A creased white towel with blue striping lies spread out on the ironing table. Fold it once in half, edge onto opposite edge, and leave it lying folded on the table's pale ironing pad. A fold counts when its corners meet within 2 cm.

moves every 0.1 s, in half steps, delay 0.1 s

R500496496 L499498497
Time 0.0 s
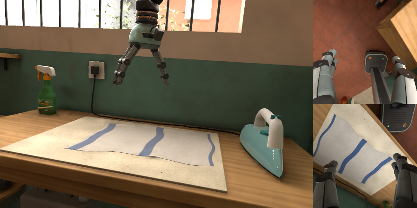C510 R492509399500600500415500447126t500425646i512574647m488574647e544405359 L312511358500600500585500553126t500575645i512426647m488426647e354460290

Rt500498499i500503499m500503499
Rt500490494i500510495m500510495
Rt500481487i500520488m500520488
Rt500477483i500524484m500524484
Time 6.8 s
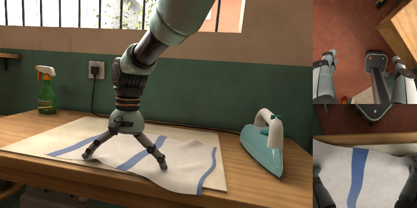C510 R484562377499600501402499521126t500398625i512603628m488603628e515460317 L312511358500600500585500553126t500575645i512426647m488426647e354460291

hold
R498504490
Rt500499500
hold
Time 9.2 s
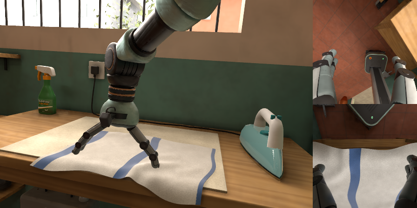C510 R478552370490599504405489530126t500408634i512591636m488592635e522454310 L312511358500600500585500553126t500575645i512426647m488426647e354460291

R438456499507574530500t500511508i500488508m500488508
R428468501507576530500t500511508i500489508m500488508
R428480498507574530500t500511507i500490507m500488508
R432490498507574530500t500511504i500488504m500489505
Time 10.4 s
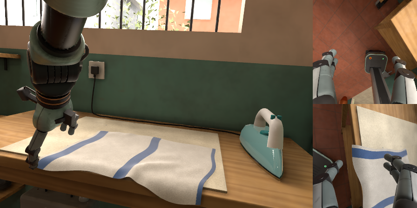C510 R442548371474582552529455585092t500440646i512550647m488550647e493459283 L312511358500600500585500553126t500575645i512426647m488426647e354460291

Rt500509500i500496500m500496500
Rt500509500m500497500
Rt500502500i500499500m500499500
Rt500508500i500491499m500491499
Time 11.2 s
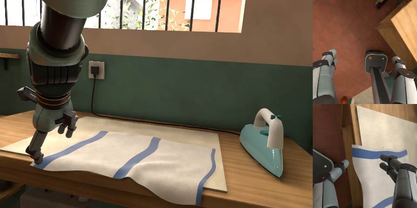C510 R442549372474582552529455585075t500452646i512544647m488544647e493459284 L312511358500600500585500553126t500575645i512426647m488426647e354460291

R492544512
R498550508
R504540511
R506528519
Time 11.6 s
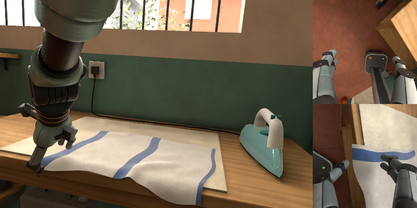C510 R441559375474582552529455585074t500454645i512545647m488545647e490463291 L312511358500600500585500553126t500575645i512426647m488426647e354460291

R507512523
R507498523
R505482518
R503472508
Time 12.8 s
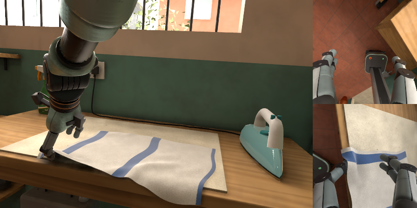C510 R443552382474582552529456585066t500458645i512541647m488542647e494463294 L312511358500600500585500553126t500575645i512426647m488426647e354460291

R498504490t500501500i500499500m500499500
R498504490t500505500i500497500m500497500
R498502490t500505500i500494500m500494500
R498502490t500512500i500488500m500488500
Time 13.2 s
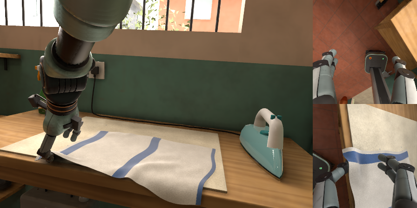C510 R442553380474582552529456585057t500463646i512537647m488537647e493463293 L312511358500600500585500553126t500575645i512426647m488426647e354460291

R497502492t500512500i500488500m500488500
R498504490t500512500i500488500m500488500
R498504490t500511500i500488500m500488500
R498502490t500503499i500497499m500497499
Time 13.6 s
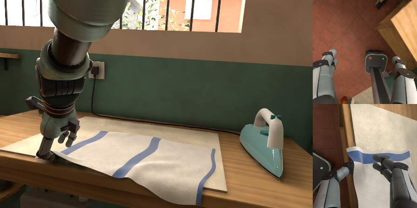C510 R442554378474582552529456585029t500477646i512523647m488523647e492463292 L312511358500600500585500553126t500575645i512426647m488426647e354460291

R497502492t500502500i500498500m500498500
R498502490t500505500i500495500m500494500
R498502490t500510500i500490500m500489500
R498504490t500503499i500497499m500497499
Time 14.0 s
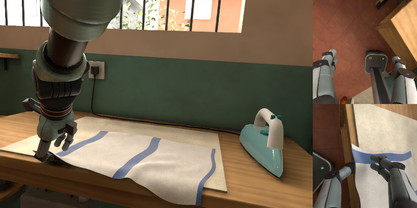C510 R441555377474582552529455585017t500483646i512517647m488517647e491463290 L312511358500600500585500553126t500575645i512426647m488426647e354460291

Rt500501500i500498500m500498500
Rt500501500i500499500m500499500
Rt500506499i500496499m500496499
Rt500504500i500495500m500495500
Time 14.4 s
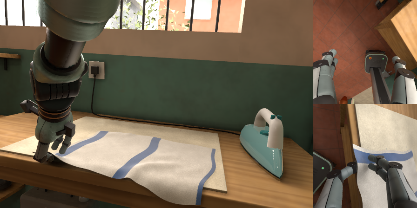C510 R441555376474582552529456585011t500486645i512514646m488514646e491463290 L312511358500600500585500553126t500575645i512426647m488426647e354460291

Rt500504500i500496500
Rt500503501i500497501m500497501
Rt500504500i500496500m500496500
Rt500504500i500495500m500495500
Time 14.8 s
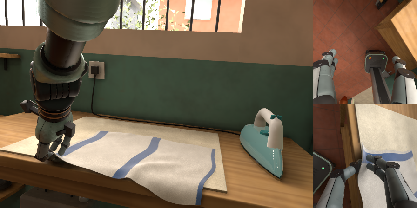C510 R441555376474582552529455585003t500490646i512510647m488510647e491463290 L312511358500600500585500553126t500575645i512426647m488426647e354460291

Rt500505500i500495500m500494500
R501496498t500506500i500495500
R501494498t500502499i500494500m500498499
R502486501i500494499
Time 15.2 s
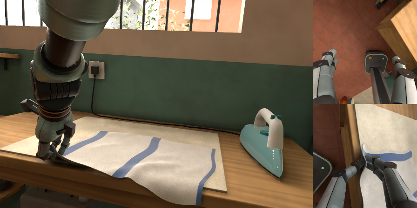C510 R441555376474582552529455585000t500491647i512506648m488510648e491462290 L312511358500600500585500553126t500575645i512426647m488426647e354460291

R504474506t500506497i500497498m500493497
R505464513t500511496i500495497m500490497
R506462519t500514495i500493496m500488496
R504472515t500514494i500491496
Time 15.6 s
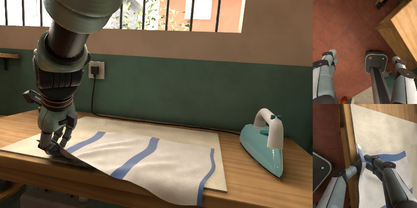C510 R442548379474582552529456585000t500492646i512506647m488508648e494462290 L312511358500600500585500553126t500575645i512426647m488426647e354460291

R502488505m500489495
hold
hold
hold
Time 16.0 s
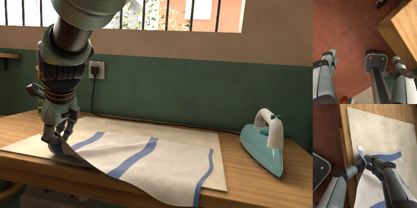C510 R442547380474582552529456585000t500493646i512506647m488507647e494462290 L312511358500600500585500553126t500575645i512426647m488426647e354460291

hold
hold
R505484518496500500500
R511470537489500499500
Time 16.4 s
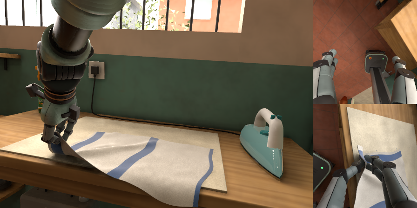C510 R442546381474582551529457585000t500493646i512506647m488507647e495462291 L312511358500600500585500553126t500575645i512426647m488426647e354460291

R513466551484498497500
R516472554481498498500
R517476562484498501500
R519482565486498502500
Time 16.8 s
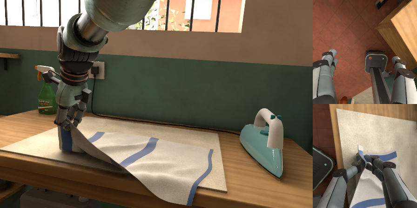C510 R445540393474588540527467590000t500493646i512505647m488507647e502464306 L312511358500600500585500553126t500575645i512426647m488426647e354460291

R519492565483496503500
R518500564483496503500
R518510564485498504500
R517522562485498504500
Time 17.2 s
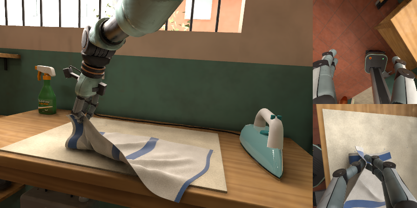C510 R449540407471592528526479594000t500493646i512505647m488507647e505464325 L312511358500600500585500553126t500575645i512426647m488426647e354460291

R517530557485498504500
R515532552488498503500
R514532545490498502500
R511534537490498502500
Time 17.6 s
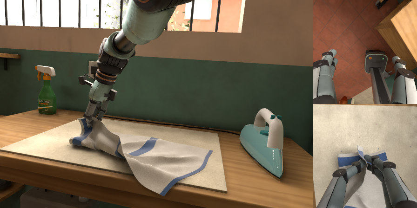C510 R453548419469593518525489596000t500493646i512505647m488506647e500463340 L312511358500600500585500553126t500575645i512426647m488426647e354460291

R509530527493498501500
R506526521495498502500
R504514511
R501502503498500499500i500491496
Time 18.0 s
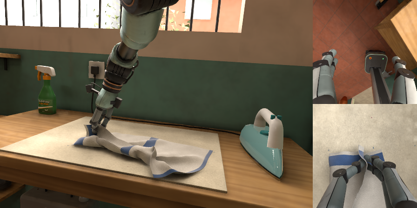C510 R454554424467593513524494597000t500493646i512505647m488506647e494462348 L312511358500600500585500553126t500575645i512426647m488426647e354460290

hold
hold
hold
hold
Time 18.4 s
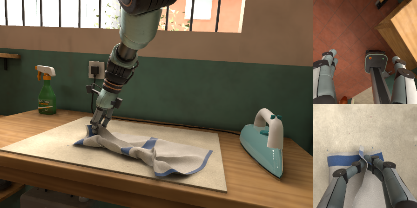C510 R454554424468594513524495597000t500493646i512505647m488506647e494462349 L312511358500600500585500553126t500575645i512426647m488426647e354460290

hold
hold
R500500496
hold
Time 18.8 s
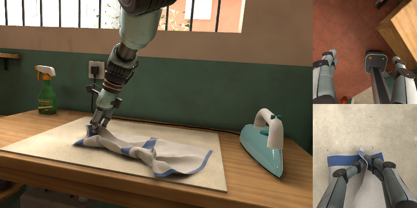C510 R454554424468594513524495597000t500493646i512505647m488506647e494462349 L312511358500600500585500553126t500575645i512426647m488426647e354460291

hold
hold
R502498505503500499500
R505498513
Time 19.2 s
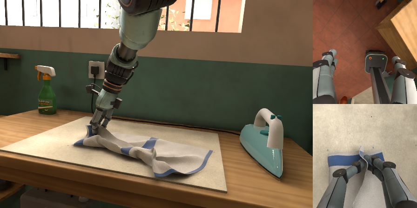C510 R454554424468594513524494597000t500493646i512505647m488506647e494462349 L312511358500600500585500553126t500575645i512426647m488426647e354460291

R505498518503500499500
R503498517
R503498517
R505500513
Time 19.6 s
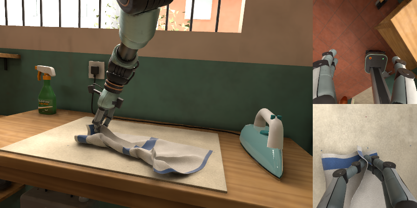C510 R455554428468594514524493597000t500493646i512505647m488506647e492461352 L312511358500600500585500553126t500575645i512426647m488426647e354460291

hold
R500498500
hold
hold
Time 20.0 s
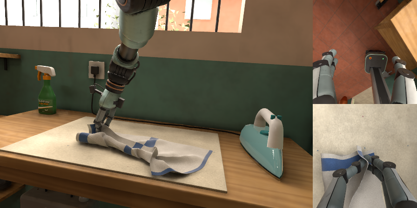C510 R455554430468594514524493597000t500493646i512505647m488506647e492461353 L312511358500600500585500553126t500575645i512426647m488426647e354460291

R495498502502500496500
R488500505503502495500
R486500506
R486500506
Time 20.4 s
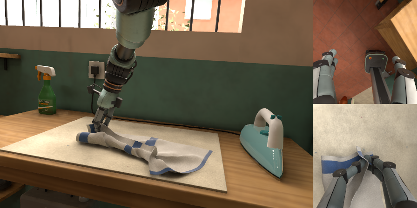C510 R453555431470594516524492597000t500493646i512505647m488506647e489461354 L312511358500600500585500553126t500575645i512426647m488426647e354460291

R495498511503500499500t500507496i500496497m500495497
R502496519504500500500t500502498i500500499m500498499
R507496523504500500500t500489500i500511500m500510500
R507496523505500498500t500479500i500521500m500520500
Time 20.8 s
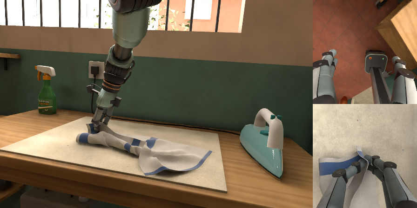C510 R453555435471594518524490596000t500492645i512508647m488507647e487460357 L312511358500600500585500553126t500575645i512426647m488426647e354460291

R506496525508502497500t500476500i500523500m500524500
R507496523510502498500t500486500i500515500m500515500
R506496525512502497500t500495500i500506500m500506500
R509494527515502496500
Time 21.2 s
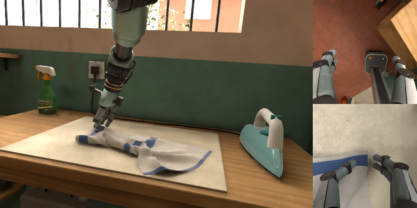C510 R455554441473593525525482595041t500470646i512528647m488528647e486459360 L312511358500600500585500553126t500575645i512426647m488426647e354460290

R507490526514502498500
R508482524510502498500
R506468514504502495500
R504454500497500492500
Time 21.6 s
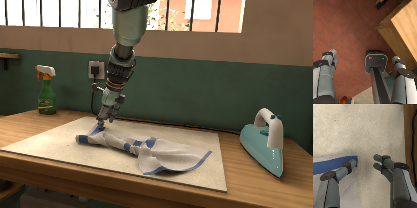C510 R456551447475592532526475593040t500471646i512528647m488528647e487459360 L312511358500600500585500553126t500575645i512426647m488426647e354460290

R508446479487500489500
R509444467481500489500
R512452452477500489500
R515468447476498490500
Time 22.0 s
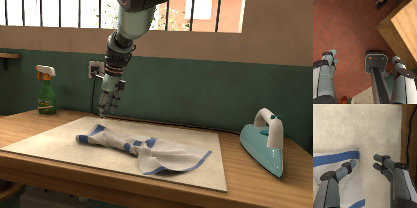C510 R458540440483597520524485596040t500471646i512528647m488528647e493459356 L312511358500600500585500553126t500575645i512426647m488426647e354460290

R509482464485498495500
hold
hold
hold
